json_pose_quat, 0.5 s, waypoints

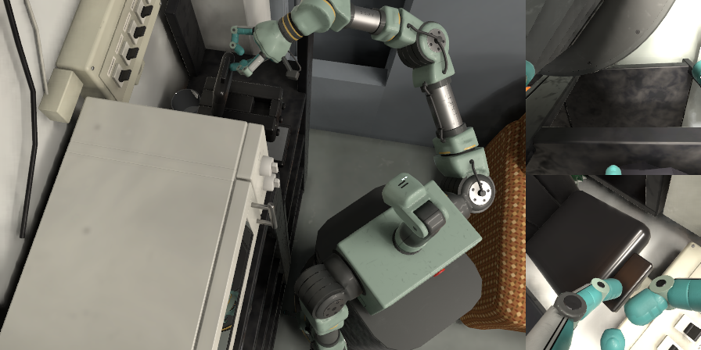R 565 101 1495, 27 80 -53, 17 50 85, 10, tips 0 0 147, 16 9 109, -17 9 108. L 49 242 468, 12 1 -99, -94 32 -11, 142, tips 0 82 147, 71 -41 147, -71 -41 147. Camera -36 332 2484, 32 -13 -94, -55 -83 -7
{"right": {"position": [0.565, 0.101, 1.495], "rotation": [0.080, 0.144, 0.864, 0.476], "gripper": 0.010, "thumb": [0.000, 0.000, 0.147], "index": [0.016, 0.009, 0.109], "middle": [-0.017, 0.009, 0.108]}, "left": {"position": [0.049, 0.242, 0.468], "rotation": [0.052, -0.582, 0.811, -0.029], "gripper": 0.142, "thumb": [0.000, 0.082, 0.147], "index": [0.071, -0.041, 0.147], "middle": [-0.071, -0.041, 0.147]}}

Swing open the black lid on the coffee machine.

{"right": {"position": [0.571, 0.108, 1.496], "rotation": [0.082, 0.148, 0.863, 0.476], "thumb": [0.000, 0.000, 0.146], "middle": [-0.017, 0.009, 0.109]}, "left": {"position": [0.049, 0.242, 0.469]}}
